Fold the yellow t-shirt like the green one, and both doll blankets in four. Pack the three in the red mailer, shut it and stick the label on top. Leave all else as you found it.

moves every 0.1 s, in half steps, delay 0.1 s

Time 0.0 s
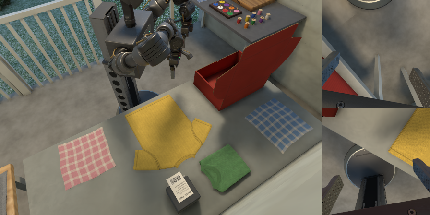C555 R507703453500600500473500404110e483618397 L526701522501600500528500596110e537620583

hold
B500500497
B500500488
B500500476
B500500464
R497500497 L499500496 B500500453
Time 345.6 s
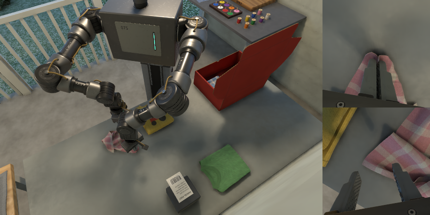C555 R432736385508600499484501401050e371642386 L447748349496600503428500430002e499643353

R507502496500468502500 L509488494
R505504497500466500500 L513488487
R505504497500468500500 L516488482
R505504497500468500500e513492495 L519488477
R507506496500468500500 L523490474
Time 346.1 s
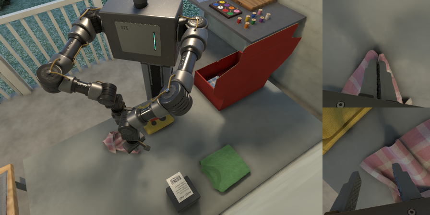C555 R433737384507600502512501401050e373641385 L450744347496600504428500430002e502640352

R505508497500468500500 L528492471
R505508497500468500500 L528492469
R503506497500474500500 L524494472
R503504497500482500500 L518494479
R502502500500490500500 L512498489
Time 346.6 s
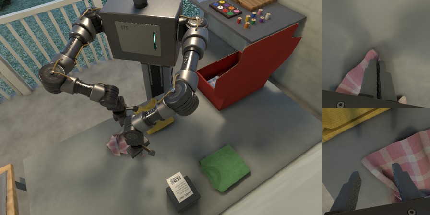C555 R434738383507600504537501407050e376641384 L456743340496600504428500430002e507638350

hold
L500500500
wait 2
R503504497499496502500 L499500502
R509510496499492502500
R517518492497486503500 L497500507
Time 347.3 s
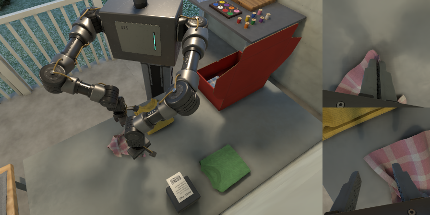C555 R435739383506600504540501408050e377641383 L457742339496600503428500430002e508637350

R519522492497482503500 L497500507
R517524492497480503500 L496500507
R511526493497482503500 L496500507
R505528495497488503500 L496500509
R504530499 L496500509
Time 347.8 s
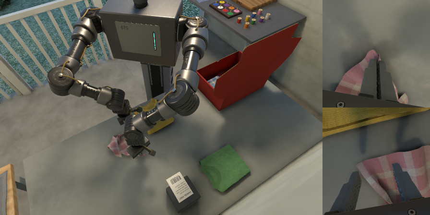C555 R438744381503600502553500415050e384644382 L456742340496600504428500430002e508638350

R502524500
R500518500 L499500502
R500510498
hold
hold
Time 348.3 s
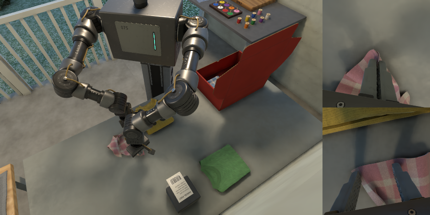C555 R439749381502600501555500416050e386648382 L455742341496600504428500430002e507638350

hold
R500500502
R500504502
R500506500
R500506500
R500506500
R500506500
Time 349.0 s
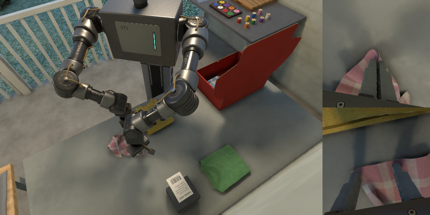C555 R439750381502600501555500416050e386649383 L455742341496600504428500430002e507638350

hold
L500500500
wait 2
R500506500502500500492
hold
R501506498502500500490
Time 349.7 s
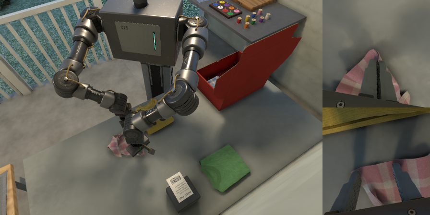C555 R439750381503600501555499416049e386649383 L455742342496600503428500430002e507638350

R500504500500500500495
R500504500500500500490
R500506500
R501506498502500501495
hold
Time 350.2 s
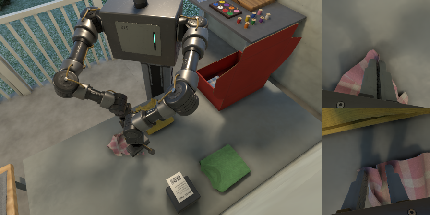C555 R440750380503600500555499416029e386649383 L455742341496600503428500430002e508638350

R501504498502500500493
hold
R500506498500500500494
R501506498
R501506498500500502495
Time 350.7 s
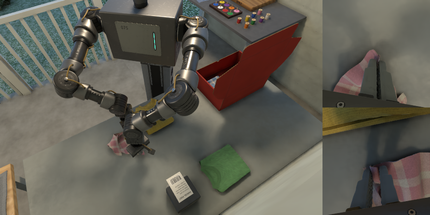C555 R440750379503600501555499416012e386649382 L455742341496600503428500430002e507638350

R501504496
R501506496502500500495
R501506496502500500495
R501504498500500500500
hold
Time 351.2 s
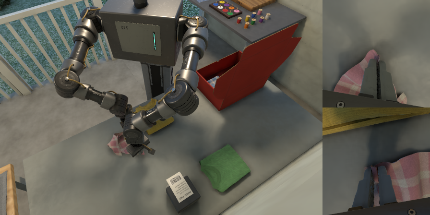C555 R440750379503600501555500416009e387649382 L455742341496600503428500430002e507638350

hold
hold
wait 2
R500494498 L498498499
R498478499 L495494497
R495458497500502498500 L493486496502502500500
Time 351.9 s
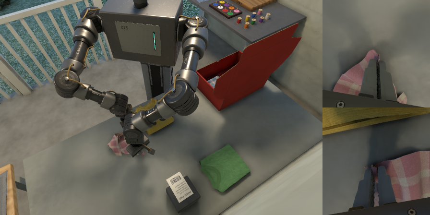C555 R440749379502600501555499416004e387648382 L455742341496600504428500430002e507638350

R491444498498502499500 L492480494502504501500
R486438495498500499500 L492474494502502501500
R484440493498494499500 L492468494502496501500
R477442489498490500500 L490460494502492500500
R470444486498486500500 L488452494502490500500e496466501
